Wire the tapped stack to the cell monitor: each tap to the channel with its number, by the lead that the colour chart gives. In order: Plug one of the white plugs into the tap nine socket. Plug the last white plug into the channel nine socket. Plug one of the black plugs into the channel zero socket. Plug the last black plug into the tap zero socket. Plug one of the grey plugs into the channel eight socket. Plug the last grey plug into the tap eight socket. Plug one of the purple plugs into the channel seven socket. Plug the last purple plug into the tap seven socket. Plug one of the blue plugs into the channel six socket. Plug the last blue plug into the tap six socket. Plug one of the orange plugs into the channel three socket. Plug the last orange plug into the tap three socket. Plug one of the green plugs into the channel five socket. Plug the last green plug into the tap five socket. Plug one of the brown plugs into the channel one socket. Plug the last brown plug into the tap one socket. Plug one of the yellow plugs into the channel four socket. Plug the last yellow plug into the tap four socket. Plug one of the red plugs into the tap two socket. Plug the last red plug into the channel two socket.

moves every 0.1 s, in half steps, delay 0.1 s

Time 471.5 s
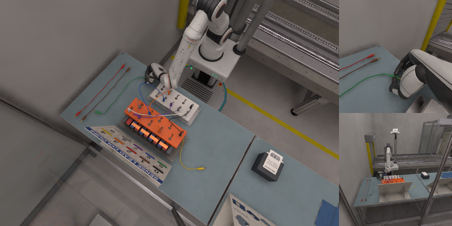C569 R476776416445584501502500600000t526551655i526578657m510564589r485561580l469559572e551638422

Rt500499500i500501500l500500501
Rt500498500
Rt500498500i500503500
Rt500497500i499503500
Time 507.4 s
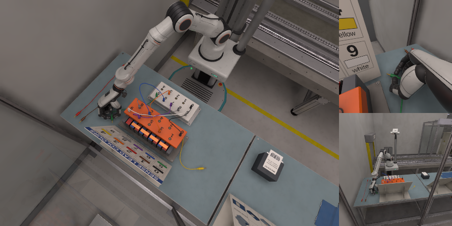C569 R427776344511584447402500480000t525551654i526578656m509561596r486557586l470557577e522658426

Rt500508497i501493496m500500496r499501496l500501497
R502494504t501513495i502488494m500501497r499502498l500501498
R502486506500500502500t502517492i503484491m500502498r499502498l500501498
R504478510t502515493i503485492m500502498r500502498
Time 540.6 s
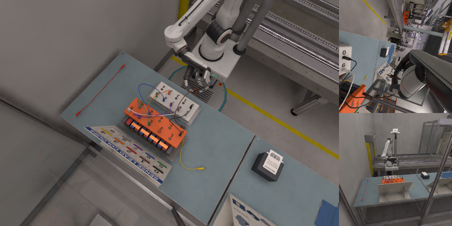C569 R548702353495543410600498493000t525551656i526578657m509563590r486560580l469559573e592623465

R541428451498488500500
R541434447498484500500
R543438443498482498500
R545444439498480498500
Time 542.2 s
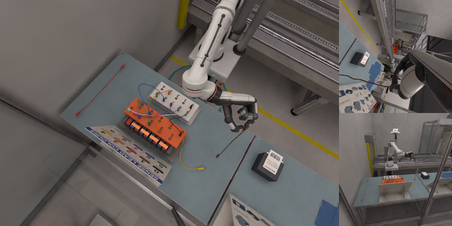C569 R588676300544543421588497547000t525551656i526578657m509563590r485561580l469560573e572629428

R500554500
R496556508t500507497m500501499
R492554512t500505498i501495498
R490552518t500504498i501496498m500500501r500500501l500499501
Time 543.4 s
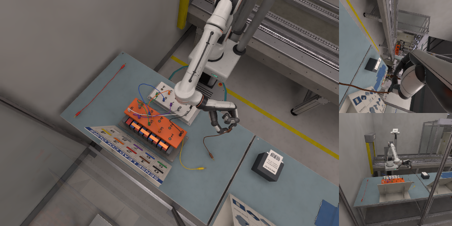C569 R583709308544542420588498547000t525551656i527578658m509562594r486559584l469558576e567631424

R484528528t500505498
R490516518t500504498
hold
Rt500505498i500495498
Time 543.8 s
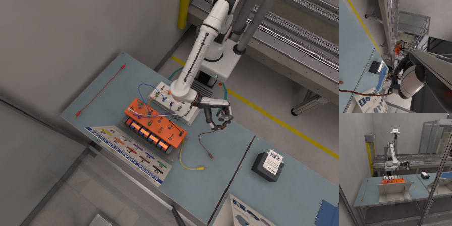C569 R579716313544542420588498547000t524551656i527578658m509562594r486559584l469558576e566631425

Rt500504498i500496498
hold
hold
hold
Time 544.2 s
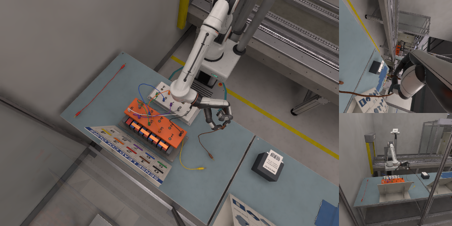C569 R579716313544543421588498547000t524551656i526578658m509562594r486559584l469558576e566631425

R500496504
hold
hold
hold
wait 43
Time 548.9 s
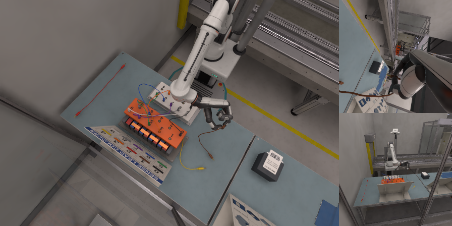C569 R579715314544543421588498547000t524551656i526578658m509562594r486559584l469558576e566631425

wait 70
R500504508
R502512514
R504524522
R504532532
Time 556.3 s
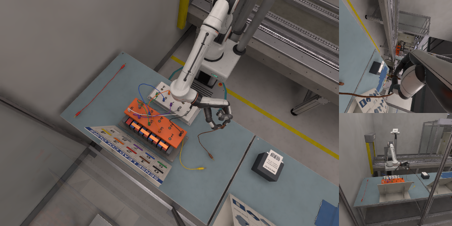C569 R580717315544543421588497547000t524551656i526578658m509562594r486559584l469558576e566631425

R503538544
R501538552
R497536556
R493532560
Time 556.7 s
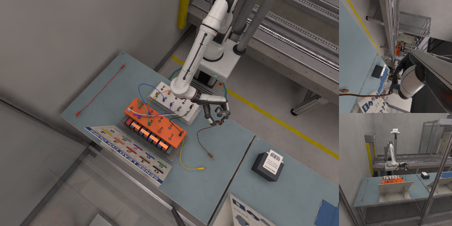C569 R580725323543542420588498547000t524551655i526578658m509562594r486559584l469558576e566631427

R487526562
R481520562t500505498
R475516562502504500500i501495497r500500499l501500499
R469510560502508500500t500506497i501494497m500501498r500501498l500501498
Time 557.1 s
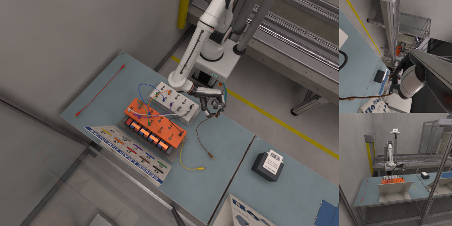C569 R578731336543542420588498547000t524551656i526578658m509562594r486559584l469558576e565629431

R465506558500514500500t501507497m500501497r500501497l500501497
R459504553500518500500i502493496m500501497r500501497
R455502547502522500500t501508496i502492496m500500497
R451500543502524502500r500501498l500501499
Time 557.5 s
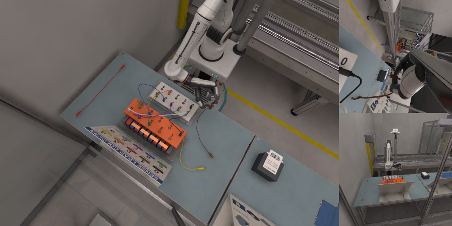C569 R570733348535541416593497538000t524551656i526578658m509564591r486560581l469559574e565627438

R450498537502524502500m500500499
R446500533502526500500
R444502531502524500500
R444504529502522502500
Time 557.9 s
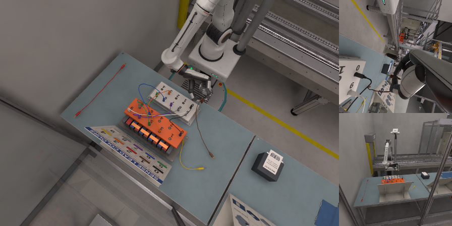C569 R558733356519542411598497520000t525551656i527578658m509563590r486561580l468560573e567625446

R444512525502520502500
R444520521500518500500
R446530517500514500500
R454536513502508502500
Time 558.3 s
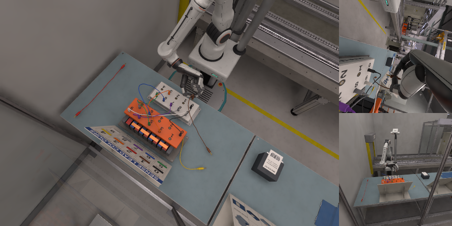C569 R544737363506541409600497505000t525551656i527578658m509563590r486561580l468560573e562626447

R466538510502504502500
R478536508
R486526504
R494516502
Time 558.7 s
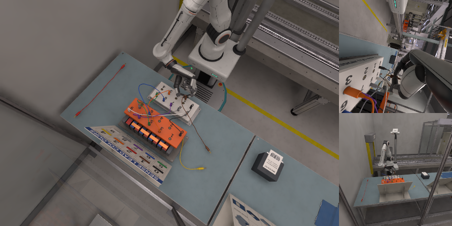C569 R537744365503541409600497503000t524551656i527578658m509563590r486561580l468560573e555629445

hold
Rt500506497i500494497m500501499
Rt500505498i500496498m500500501r500500501l501499501
Rm500499503r500499502l501499502
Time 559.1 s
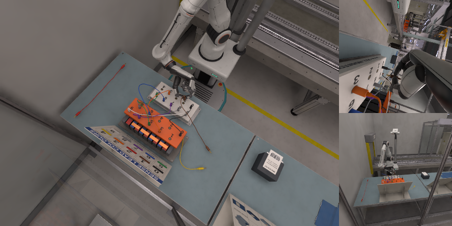C569 R536746365503542409600497502000t524551656i526578658m509564589r486561580l468560573e553630444

Rm500499504r500499503l501499503
Rm500499504l501499502
hold
Rr500499501l501499501
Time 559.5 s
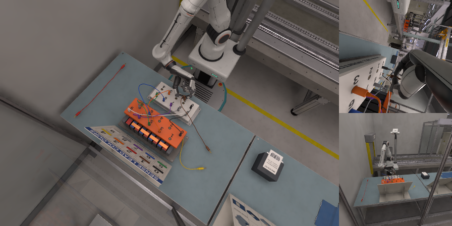C569 R536746365503542409600497502000t524551656i526578658m509563593r486560583l469558575e553629444

R500500500
hold
R500500500
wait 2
R502504502t501507497i501494497
R502508502502500500500t502510496i502491495m500501499r499501499l500501499
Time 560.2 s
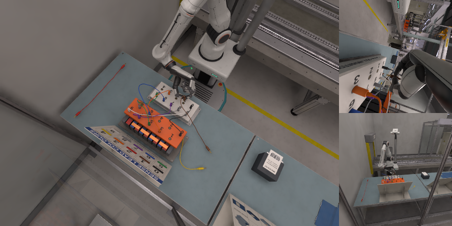C569 R536747365503542409600497502000t524551656i526578658m509562594r486559584l470557576e553630444

R502516502504500502500t502510495m500501497r499501497l500501498
R502524502506500502500m500501497l500501498
R502526502506500502500t501510495i501490495m500501497r500501497l500501498
R502526502506500502500l500501498
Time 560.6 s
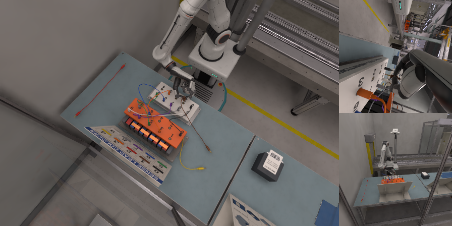C569 R537750365503544410600498502000t525551656i527578658m509563592r485560582l469558574e551630443

R502520502t501512494i502489493r500501498
R500514502t501510495i502490494m500500499
R500512502
R500512500
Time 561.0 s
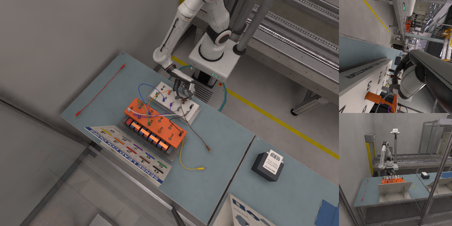C569 R537755365502547412600499502000t524551656i526578658m509564590r486561580l468559572e549632442

R500510500
R500506500
R500504502
Rt502512494i502489494
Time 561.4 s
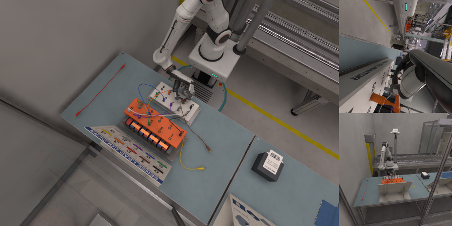C569 R537757365502547412600499502000t524551656i526578658m509564589r486561579l468559572e547633441

Rt502514493i503487492
R502500500t502516492i503486491
R502502500t503518491i504483490
R500506502t503520490i503481489
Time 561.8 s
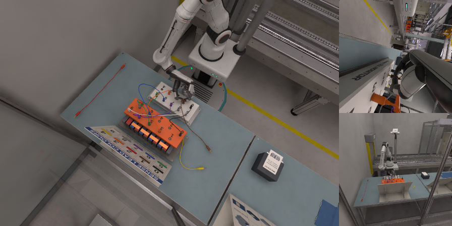C569 R537758365502547412600499502000t524551656i526578658m509564589r486561579l468559572e547633441

R500512502t503518491i503483490
R500516502t503520489i504482488
R498516500i501481487
R496518500t506519490
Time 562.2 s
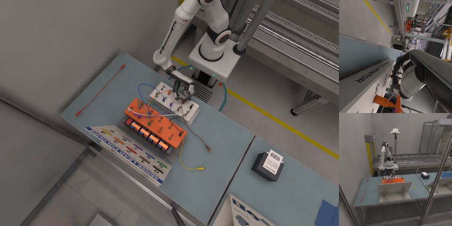C569 R537760366502547412600499502000t522552656i531578658m509564589r486561579l468559572e545634440

R498518500i503481488
R500518502
R500520500
hold
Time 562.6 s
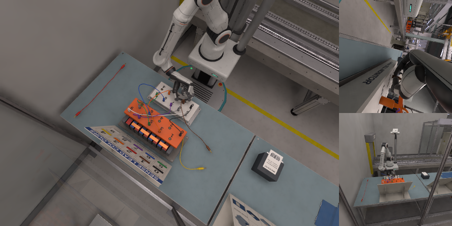C569 R536763366502547412600499502000t521552655i526578658m509564589r486561579l468559572e543636439

Rt505519490
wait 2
R500506502t503510495i502490494
R500500502t501500500i500499500
Rt500499500i500501500
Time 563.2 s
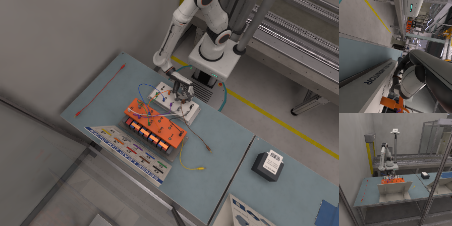C569 R536763366502547412600499502000t521552655i526578658m509564589r486561579l468559572e543636439

R500500502t500498500i500502500
Rt500497500i500503500
Rt500497500i500503500
Rt501492500i498511499m500499506r500500504l501498504
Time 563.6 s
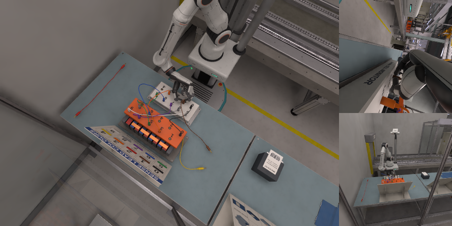C569 R536763366502547412600499502001t521550655i526581658m509564589r486561579l468559572e543636439

R500498502t502492500i498514498m500499508r500498505
Rt503495499i499509498m500500508r500497510l501497508
Ri500501499m500500508l500499505
Rm500499507r500500505l500500504
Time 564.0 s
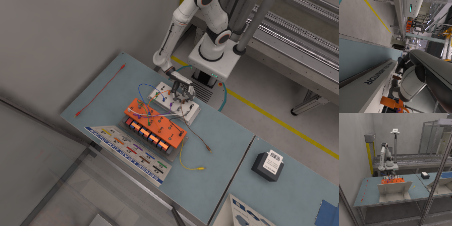C569 R536763366502547412600499502015t523542655i524593656m509563597r486558586l469557577e543636439

Rm500499506r500500503l501500502
Rm500500503r500500503l501500502
R502496508500502500500l501500502
R502490516500504502500r500499502l501500502
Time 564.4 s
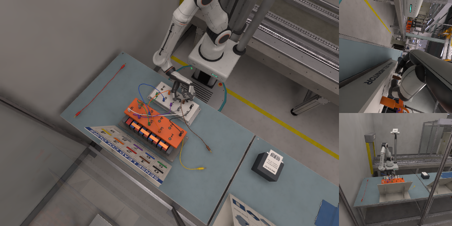C569 R536763366502547412600499502014t524542654i524592656m509562605r486558592l469556582e543635439

R500480520498504504500
R500468520498502506500l500499501
R500442504494496512500
R502420484492492516500
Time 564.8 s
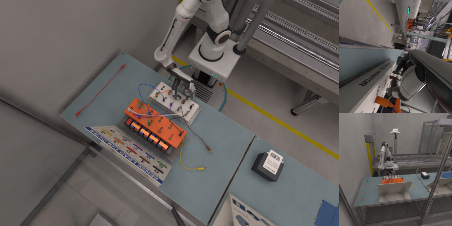C569 R536758370499546411600502499014t524542654i525592656m509562605r486557594l470556584e548632443

R509414450492496514500
R519414418492504506500
R531426396494516492500
R537442390496526480500
